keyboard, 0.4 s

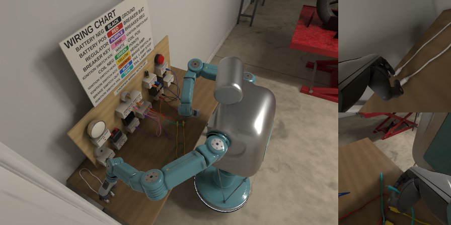R 71 1039 814, -33 79 52, 92 39 -1, 2, tips 18 34 106, 18 57 108, 7 44 65. L -393 1093 319, 4 100 -3, 61 0 79, 10, tips 18 -29 106, 18 -65 108, 6 -44 74. Base. Camera 1927, -5 78 62, 100 6 0

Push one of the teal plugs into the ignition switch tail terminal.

R> a36 r33 s11 k3 q12 j7 x2 L> x1
